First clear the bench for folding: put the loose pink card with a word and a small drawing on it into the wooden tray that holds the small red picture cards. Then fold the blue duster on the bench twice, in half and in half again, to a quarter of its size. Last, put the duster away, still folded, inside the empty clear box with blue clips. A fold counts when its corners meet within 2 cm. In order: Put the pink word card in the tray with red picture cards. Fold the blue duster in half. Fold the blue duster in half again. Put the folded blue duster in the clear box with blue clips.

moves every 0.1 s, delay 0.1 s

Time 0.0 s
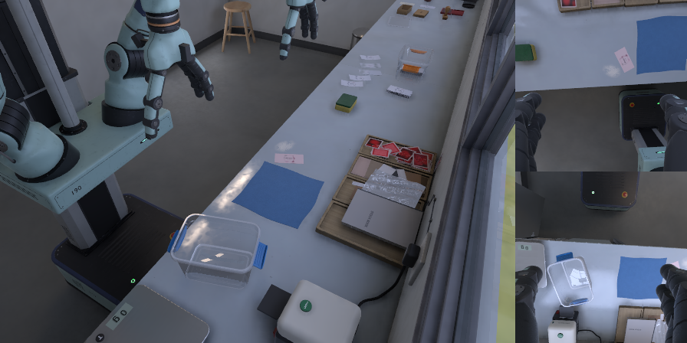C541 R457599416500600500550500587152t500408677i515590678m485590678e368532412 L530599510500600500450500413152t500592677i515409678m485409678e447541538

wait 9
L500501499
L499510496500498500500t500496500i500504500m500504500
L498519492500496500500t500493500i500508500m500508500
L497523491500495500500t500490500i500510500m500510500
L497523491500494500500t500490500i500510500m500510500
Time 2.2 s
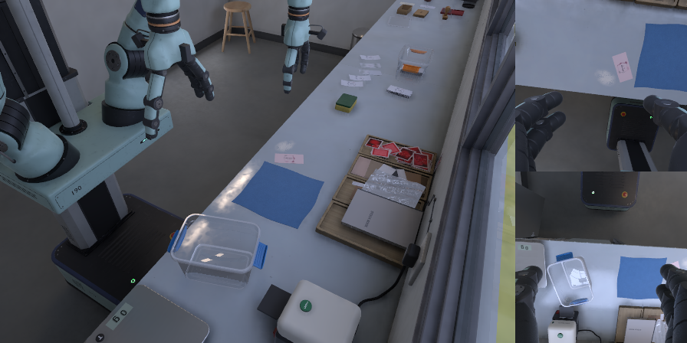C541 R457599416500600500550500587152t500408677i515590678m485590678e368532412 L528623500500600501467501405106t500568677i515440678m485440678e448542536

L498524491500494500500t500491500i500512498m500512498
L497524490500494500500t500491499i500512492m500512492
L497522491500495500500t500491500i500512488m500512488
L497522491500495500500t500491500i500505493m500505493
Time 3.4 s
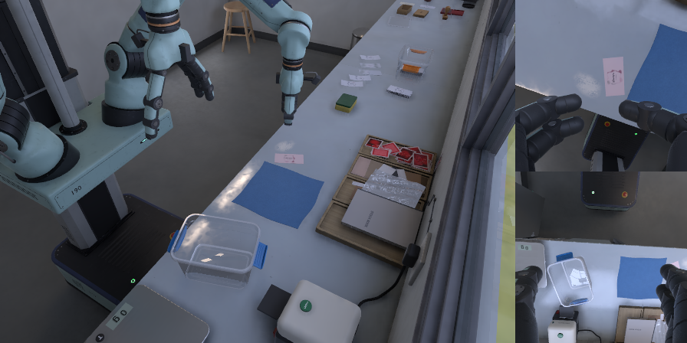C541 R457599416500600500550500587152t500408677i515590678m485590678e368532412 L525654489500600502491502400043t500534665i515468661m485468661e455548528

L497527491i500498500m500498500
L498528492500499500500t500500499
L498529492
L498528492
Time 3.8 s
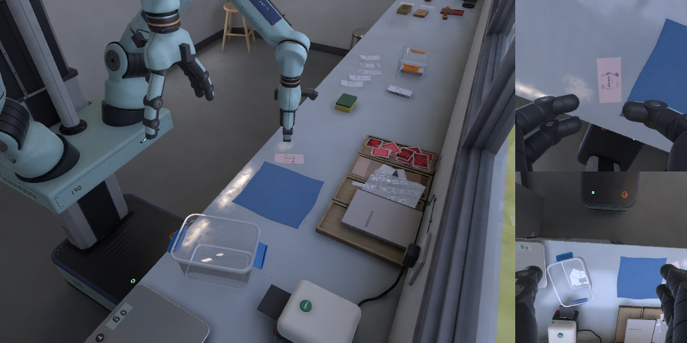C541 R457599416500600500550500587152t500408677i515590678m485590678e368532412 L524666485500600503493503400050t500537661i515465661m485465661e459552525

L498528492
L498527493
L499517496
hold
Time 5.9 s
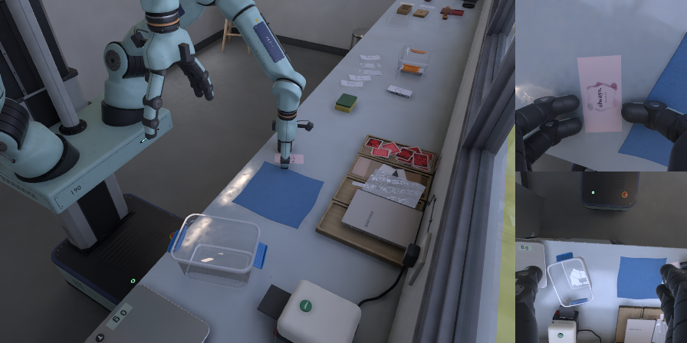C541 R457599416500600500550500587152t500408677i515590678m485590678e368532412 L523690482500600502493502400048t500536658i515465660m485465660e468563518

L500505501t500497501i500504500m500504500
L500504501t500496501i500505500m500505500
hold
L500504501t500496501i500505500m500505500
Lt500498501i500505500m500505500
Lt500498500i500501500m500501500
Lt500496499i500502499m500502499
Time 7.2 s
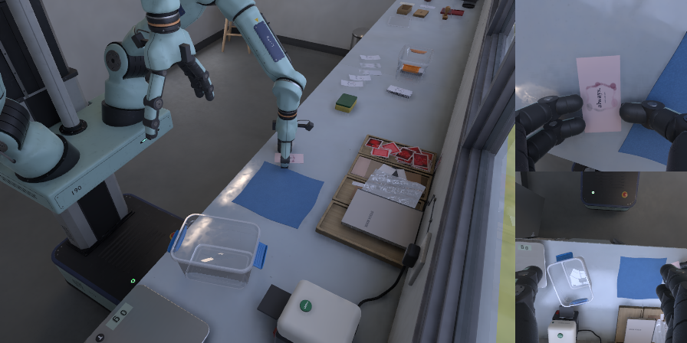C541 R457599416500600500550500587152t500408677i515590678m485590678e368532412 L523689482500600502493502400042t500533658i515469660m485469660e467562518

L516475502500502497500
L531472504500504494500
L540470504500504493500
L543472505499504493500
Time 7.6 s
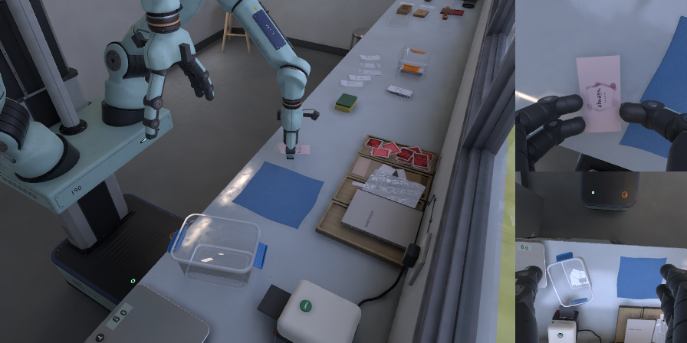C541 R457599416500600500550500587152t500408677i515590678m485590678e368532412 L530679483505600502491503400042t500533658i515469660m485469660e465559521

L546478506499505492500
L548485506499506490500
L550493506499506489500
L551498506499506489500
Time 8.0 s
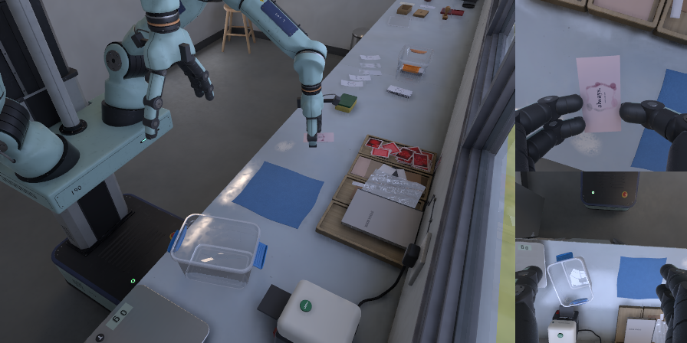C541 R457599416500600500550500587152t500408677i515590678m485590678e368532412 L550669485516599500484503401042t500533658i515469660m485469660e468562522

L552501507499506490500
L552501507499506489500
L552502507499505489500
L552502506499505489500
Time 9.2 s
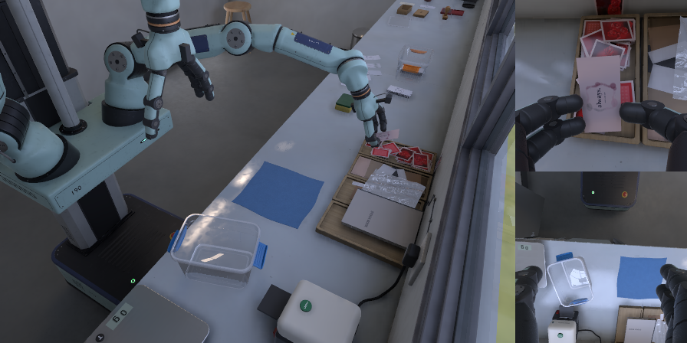C541 R457599416500600500550500587152t500408677i515590678m485590678e368532412 L605675491548587491466509406042t500533658i515469660m485469660e486601520

L504512499
hold
L500499500500500499500
hold
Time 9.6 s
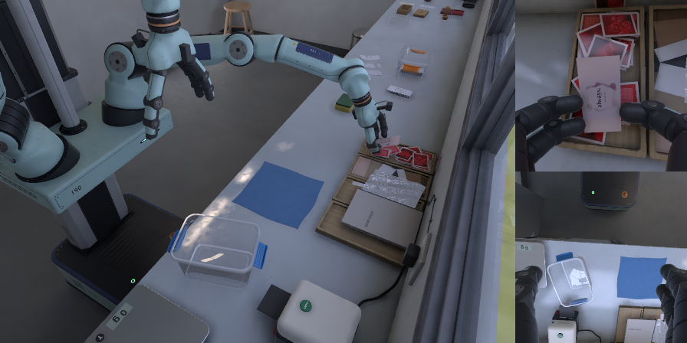C541 R457599416500600500550500587152t500408677i515590678m485590678e368532412 L607681491549587490466509406042t500533658i515469660m485469660e487608519

L500500500
hold
Lt500499500i500501500m500501500
Lt500501500i500499500m500499500
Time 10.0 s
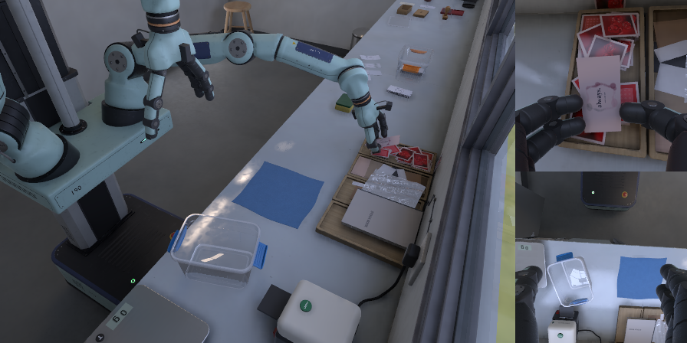C541 R457599416500600500550500587152t500408677i515590678m485590678e368532412 L607681491549587490466509406042t500533658i515469660m485469660e487607519

hold
Lt500502500i500498500m500498500
Lt500504501i500496501m500496501
Lt500503502
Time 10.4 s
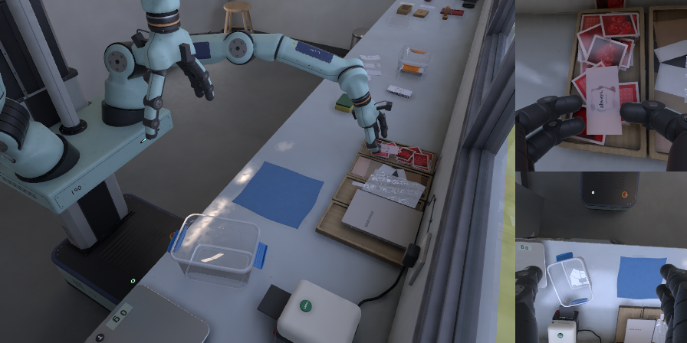C541 R457599416500600500550500587152t500408677i515590678m485590678e368532412 L607681491549587490466509406043t500534658i515468660m485468660e487607519

Li500497501m500497501
L500498500t500500501
L497492501
L494485501
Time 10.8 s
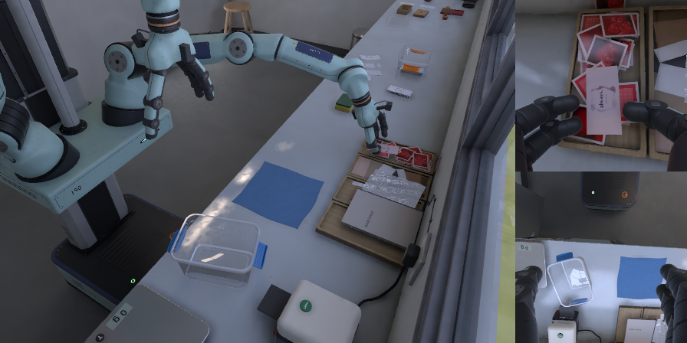C541 R457599416500600500550500587152t500408677i515590678m485590678e368532412 L607680491549587490466509406050t500537660i515465661m485465661e487607519

L489480502
L484480502e492464514
L478479504e488457517
L475481505
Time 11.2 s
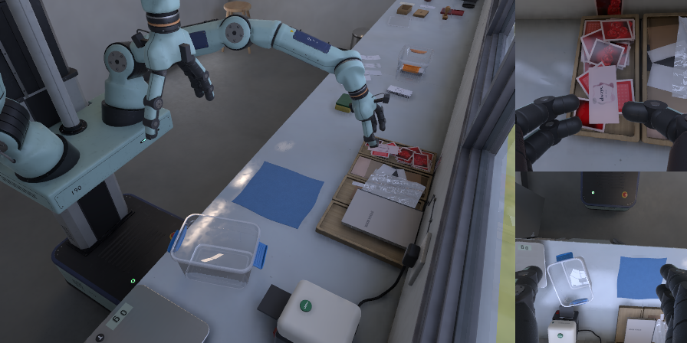C541 R457599416500600500550500587152t500408677i515590678m485590678e368532412 L602673491550586491466509406050t500537660i515465661m485465661e485594523

L483487503
hold
L500501501
hold
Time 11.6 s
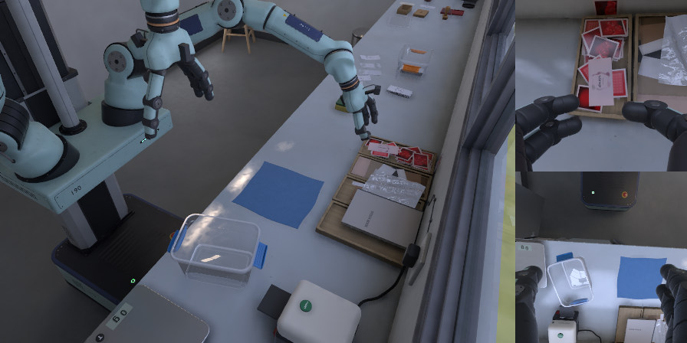C541 R457599416500600500550500587152t500408677i515590678m485590678e368532412 L595668493550586490466509406050t500537660i515465661m485465661e480582527

Li500499501m500499501
L500500500t500506507i500493507m500493507
Lt500522516i500476516m500476516
Lt500537517i500464517m500464517
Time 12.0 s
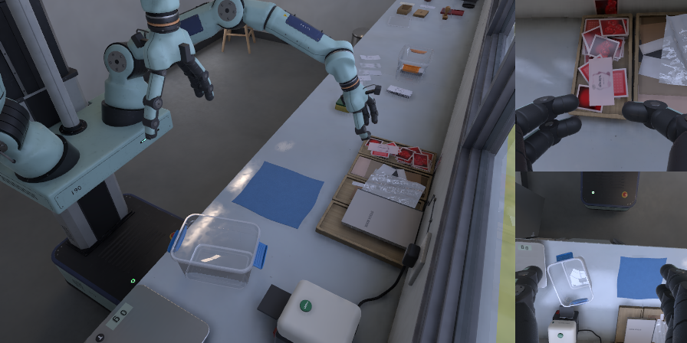C541 R457599416500600500550500587152t500408677i515590678m485590678e368532412 L595668493549586490466509406053t500538662i515463663m485463663e481582527

Lt500542510i500459510m500459510
Li500473503m500473503
Lt500519498i500485499m500485499
Li500492499m500492499
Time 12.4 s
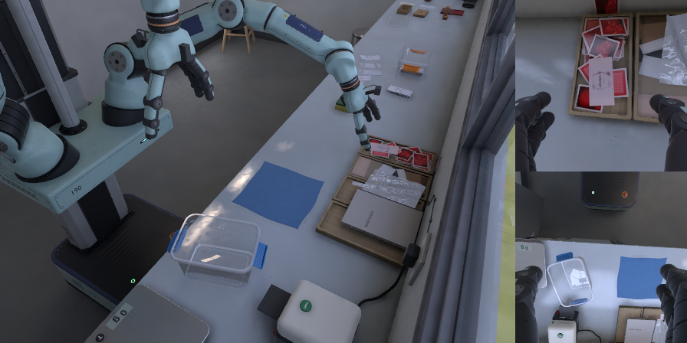C541 R457599416500600500550500587152t500408677i515590678m485590678e368532412 L596668493549587490466509406143t500583679i515418680m485418680e481582527

Li500495499m500495499
R500501500500499500500t500501500i500499500m500499500 L498499499t500499499i500500499m500500499
R503507502500494500500t500505500i500495500m500495500 L488497497499495502500t500495500i500506500m500506500
R505514504501488500500t500508500i500492500m500492500 L477495496498489504500t500492500i500509500m500509500
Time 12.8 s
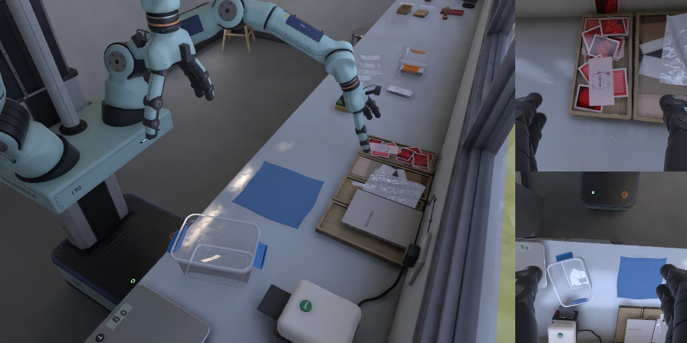C541 R457599416500600500550500587152t500408677i515590678m485590678e368532412 L595668493549587490466509406152t500591677i515411679m485411678e480582527

R506517504501485500500t500510500i500490500m500490500 L471494494498487505500t500490500i500510500m500510500
R507518504501485500500t500510500i500490500m500490500 L470494494498487505500t500490499i500510499m500511499
R507518505501485500500t500509500i500490500m500490500 L470494495498486505500t500492499i500510499m500510499
R507517505501485500500t500507499i500490499m500490499 L470494495498486506500t500493500i500510500m500510500
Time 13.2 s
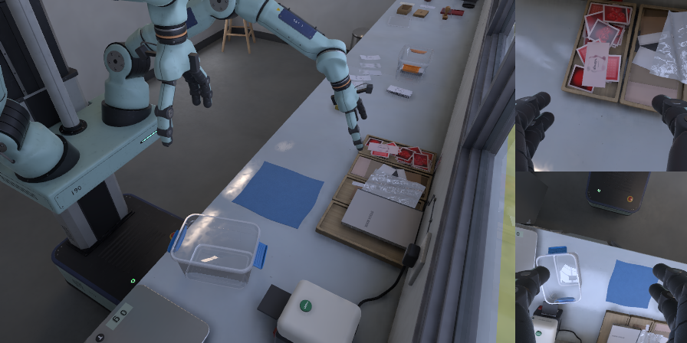C541 R459606418500600501531499595136t500420677i515578679m485578679e371534411 L584666491545589496482504402133t500579677i515423679m485424679e475572523

R507517504500485500500t500506499i500490499m500490499 L470495494499487506500t500494500i500510500m500510500
R507518504500485500500t500506500i500490500m500490500 L471495495499487506500t500493500i500511500m500511500
R507518505501485500500t500507500i500490500m500490500 L471495495498487506500t500493500i500512500m500512500
R507517505501485500500t500508500i500489500m500489500 L471494495498487505500t500492500i500512500m500511500
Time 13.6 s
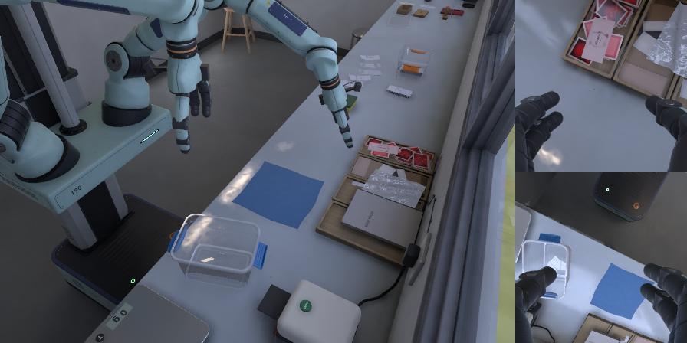C541 R463614420499600502509499600115t500429676i515566678m485566678e375536410 L571664489538592502502501400112t500571677i515436678m485436678e469564519

R507517505501485500500t500508500i500488500m500488500 L470494495498487505500t500492500i500511500m500511500
R507517504501486500500t500508500i500488500m500488500 L471494494499487506500t500491500i500511500m500511500
R507517505501485499500t500508500i500488500m500488500 L471495495499486506500t500491500i500511500m500512500
R507517505501485499500t500509500i500488500m500488500 L471495495498486506500t500491500i500512500m500512500
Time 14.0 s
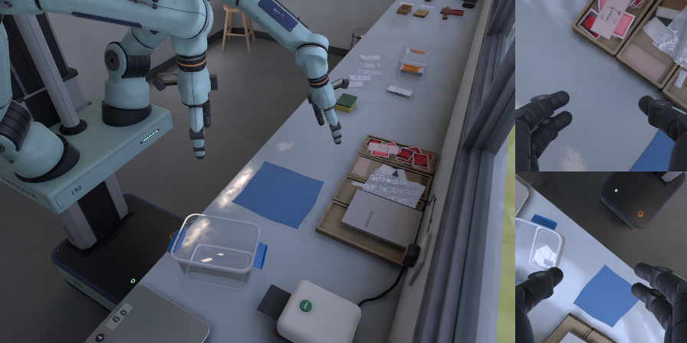C541 R466621422498600503487497599092t500438677i515552678m485552678e380539409 L559661487531595505521499402089t500561677i515449678m485449678e464558517

R507517504501485500500t500509500i500488500m500488500 L470494495498487506500t500491500i500512500m500512500
R507518505501485500500t500509500i500488500m500488500 L471494495498487505500t500491500i500511500m500511500
R508518505501485500500t500510500i500495500m500495500 L471495495498487505500t500490500i500505500m500505500
R507518504500486500500t500510500i500495500m500495500 L470495494498487506500t500489500i500504500m500504500
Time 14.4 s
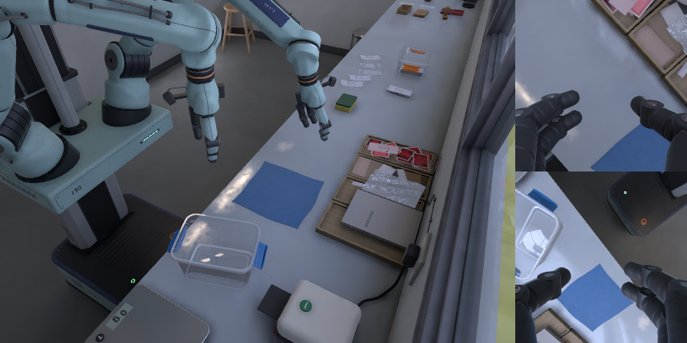C541 R469629424497600503465496594067t500448677i515538678m485538678e385542408 L546659485523597508540498409064t500550677i515463678m485463678e458553515

R507517504500485500500t500511500i500497500m500497500 L471495495498487506500t500488500e492492501
R507517505501485500500t500511500 L471495496499487506500t500498500i500503500m500503500e492492502
R507517505501485500500t500507499i500494499m500494499 L471495495499487505500t500489498i500511498m500510498
R507517505501485500500t500501500i500499500m500499500 L471494495498486505500t500498500i500501500m500501500
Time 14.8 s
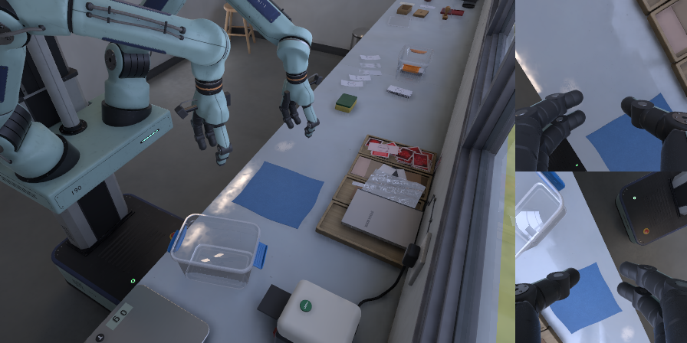C541 R472636426496600503446495584050t500461677i515533678m485533678e390545407 L533657483513599508557499418049t500538677i515467678m485467678e454549515

R507517504501485499500t500501500 L471495495498487506500t500497500i500501500m500501500
R507518504501485499500t500502500 L472495495498487506500t500500501i500495501m500495501
R506518505501485500500 L472497495498487505500
R506518505501486500500 L473498496498487505500t500499500
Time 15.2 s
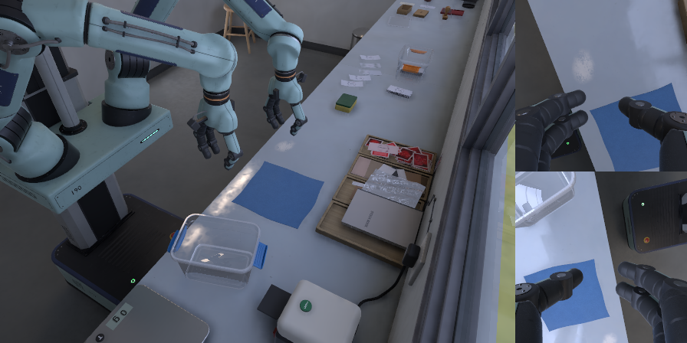C541 R475644428495600504428494569045t500464676i515532678m485532678e395550407 L521655481505600507572502431042t500535677i515470678m485470678e450545516

R506519504500487500500 L476501496498487506500
R506521504500489500500 L479505494498487506500
R507523505501492500500 L482512493499491504500
R507526506501495500500 L484519493499495502500
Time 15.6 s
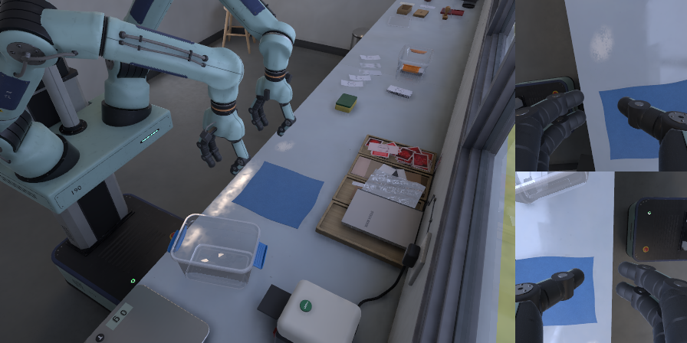C541 R477652430494600503416493554044t500466676i515532678m485532678e400554407 L510655479496600504584506446044t500534677i515468678m485468678e447543517

R506528506500497499500 L488524492e500504486
R506529506 L492526492e500506479
R506530505 L495527492500500500500e501508475
R506531505 L496528493e502510472
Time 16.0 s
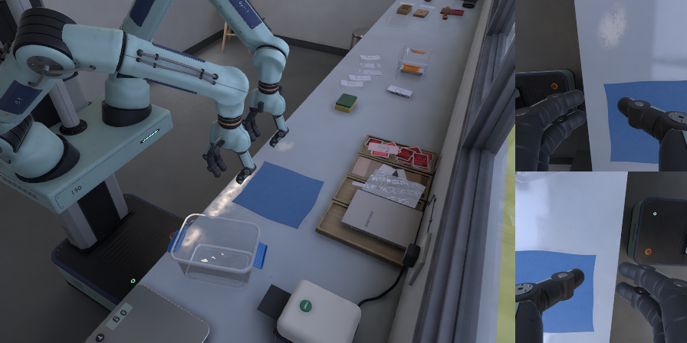C541 R480664432494600503413493550044t500466676i515532678m485532678e406560407 L505665475494600503586507450044t500534677i515468678m485468678e447544511

R506531505500500500500 L498529493e502512471
R505528505 L499527494e501512473
R503517503 L499517496e501508483
R501506501
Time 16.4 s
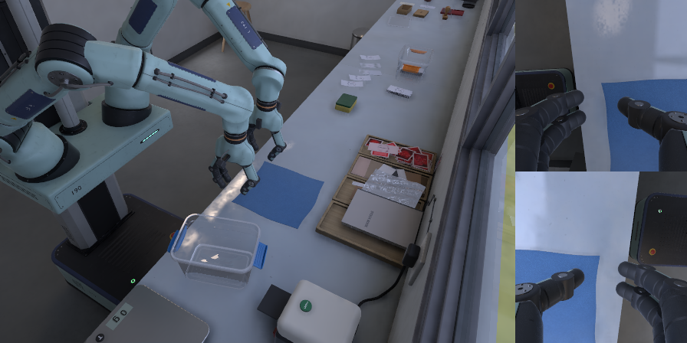C541 R483677434494600503413493550044t500466676i515532678m485532678e412567408 L503677472494600504586507450044t500534677i515468678m485468678e448549499

hold
hold
R501508500 L501509501e501505493
R501516500 L501517501e503509486
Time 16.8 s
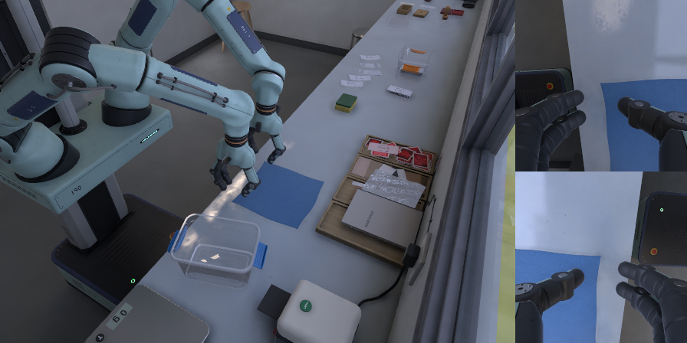C541 R483679435494600503413493550044t500466676i515532678m485532678e412568408 L503678472494600503586507450044t500534677i515468678m485468678e448550498

R501517500 L501517500e503510486
R499512501 L499512500e501506489
R493506504 L494506504e496501493
R487503507 L487503508e492496497
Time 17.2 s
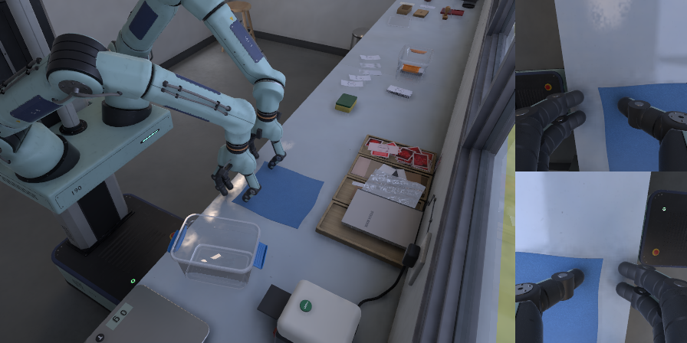C541 R483685435494600503413493550043t500466676i515532678m485532678e414571408 L504684472494600503586507450043t500533676i515468678m485468678e448553493

R481502511 L482503511e489494498
R476502513t500500501 L478503512e488492497
R474502514 L476503514
R475502514 L476503514
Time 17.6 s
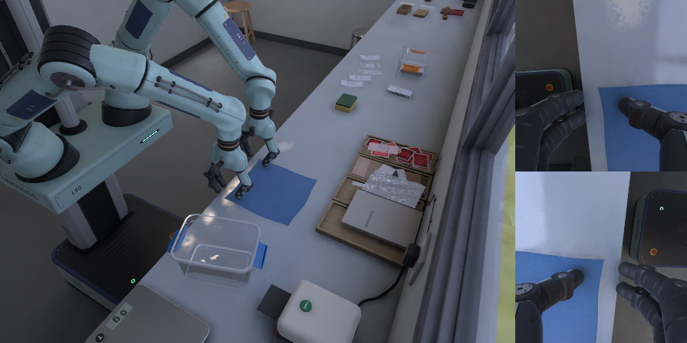C541 R477685439495600503413494550044t500466676i515532678m485532678e411567408 L497685476495600503587505450044t500534676i515468678m485468678e444550492

R478503513 L479502512t500500501
R482502510500500501500 L483502510501500501500
R489499505497500496500 L490499506498500496500e488491505
R495497502494500490500t500501500 L495496502494500490500e484486509
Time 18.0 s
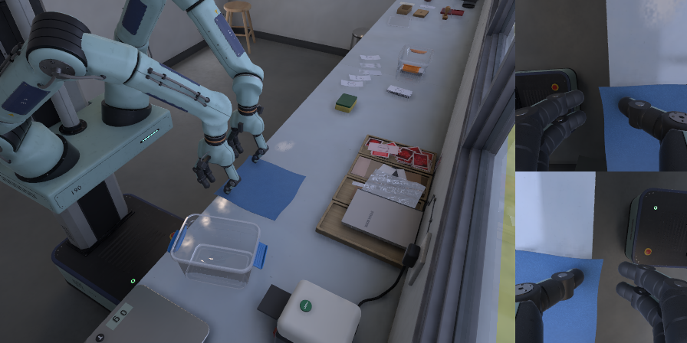C541 R468685444496600502413495550044t500465677i515532678m485532678e408562410 L489684481496600503586505450045t500535677i515468678m485468678e440545495

R498498501492500486500 L498498501492500486500e486486514
R499501501491500484500 L498502501491500485500
R499505501491500485500 L499506500491500485500
R499505502492500486500e491483547 L499506501492500486500
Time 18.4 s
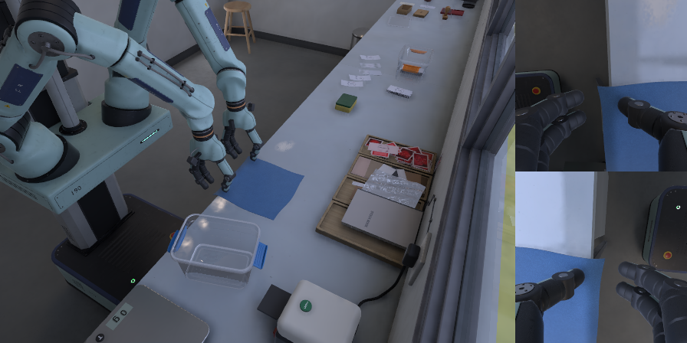C541 R467685444514599492414516549043t500466677i515532678m485532678e403553419 L488684481514599492585484451044t500534677i515468678m485467678e435540501

R499504501493500487500e492487550 L499505502493500488500
R499503501494500489500 L499504501494500489500e519502535
R499504500494500491500 L500503501495500490500
R499504500495500491500 L500503501495500491500
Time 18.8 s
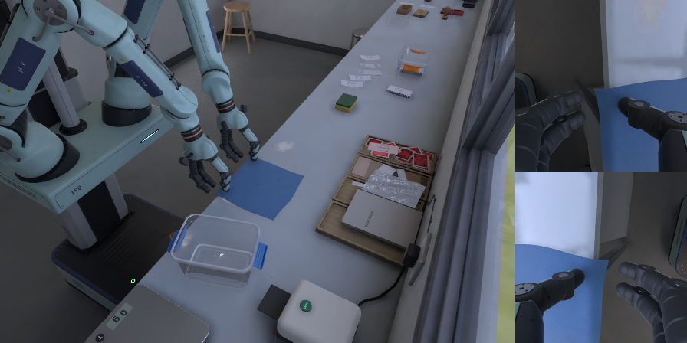C541 R467686444532593482419537546043t500466677i515532678m485532678e399548438 L488687481532593482581464454044t500534677i515468678m485467678e441539514

R499503500495501491500 L500503500495500492500
R500502500495501492500 L501503499495500492500
R501503499495501493500 L501503498495500492500
R501504498496500493500 L501503499495500493500
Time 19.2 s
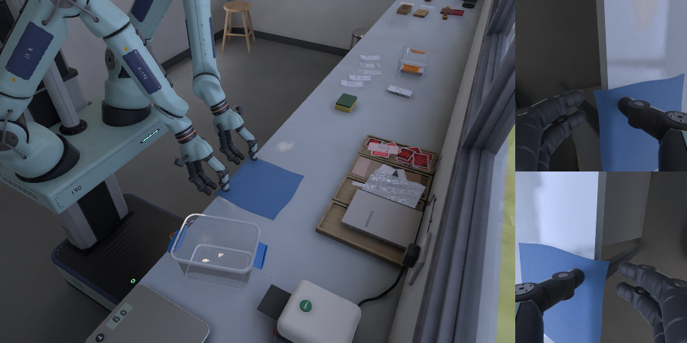C541 R467687444543587475425550543043t500466677i515532678m485532678e397548457 L489688481543587476575451457044t500534677i515468678m485467678e448543522

R503503499497500494500 L502503498496500494500e514510507
R505502498 L505502497
R505502498 L505502497
R503501498500500499500
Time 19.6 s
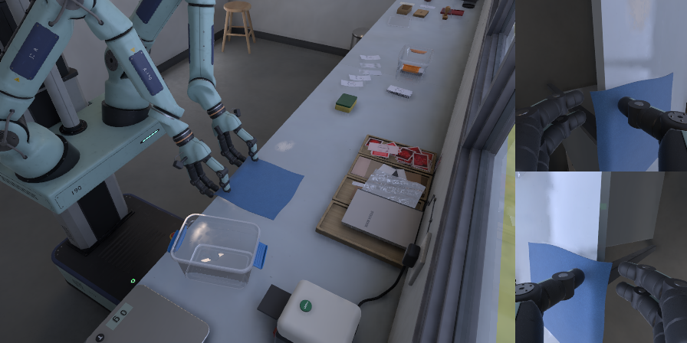C541 R469689443549582472429557541043t500466677i515532678m485532678e398551459 L490689480550582472571443460044t500534677i515468678m485467678e453546524

L500500499
hold
hold
Rt500504500i500497500m500497500 Lt500495500i500504500m500504500e503501506
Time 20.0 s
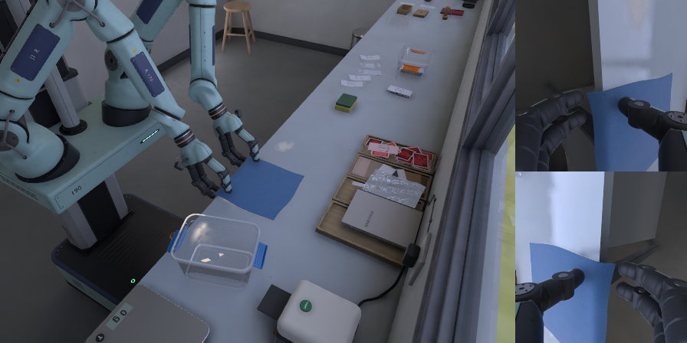C541 R470689443550582472429557541043t500466677i515532678m485532678e399551458 L491689480550582472571442460044t500534677i515468678m485467678e453547524

R501499499t500506500i500495500m500495500 L501499499t500494500i500505500m500505500
R501498499 L502498500t500494500i500505500m500505500
R501497499t500506500i500495500m500495500 L501498499t500494500i500505500m500505500
Rt500506500i500495500m500495500 L500497500t500494500i500505500m500505500
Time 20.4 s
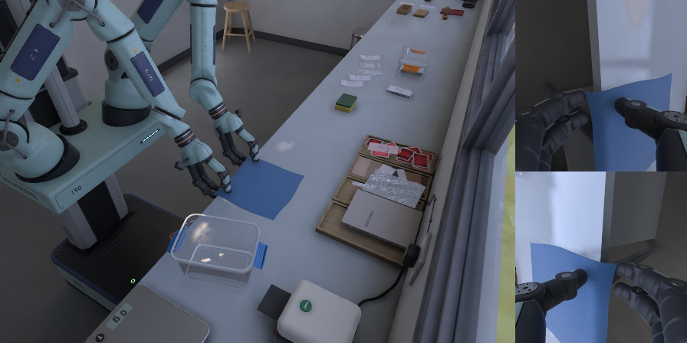C541 R470689442550582472429557541034t500471677i515528678m485528678e399551458 L491689480550582472571443460035t500529677i515472678m485472678e454547526

R500498500t500506500i500495500m500495500 L500497500t500494500i500505500m500505500
R500497500t500506500i500495500m500495500 L500498500t500494500i500505500m500505500
R499497501t500506500i500495500m500495500 L499498500t500494500i500505500m500505500
R499497501t500506500i500495500m500495500 L499497501t500494500i500505500m500505500
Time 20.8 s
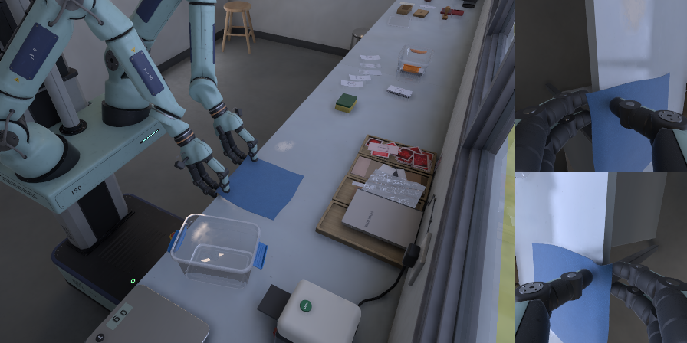C541 R470688442550582472429557541022t500478677i515523678m485523678e398550458 L491688479550582472571443460022t500522677i515477678m485477678e453546526

R499498501t500506500i500495500m500495500 L499497501t500494500i500505500m500505500
R499498500t500505500i500495500m500495500 L499498501t500494500i500505500m500505500
R499498500t500505500i500495500m500495500 L499498500t500494500i500505500m500505500
R499498501t500505500i500495500m500495500 L499498500t500494500i500505500m500505500
